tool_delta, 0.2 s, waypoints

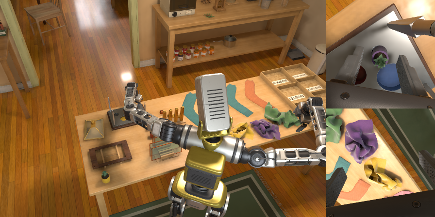R 804 1131 1089, 2 96 29, -8 29 -95, 110. L -162 1379 1458, 8 98 19, 90 1 -43, 50. Base. Camera 1449, 2 69 72, 100 -3 0

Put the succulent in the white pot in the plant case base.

R500500500501499498500 L502521408499500499500 B500500500
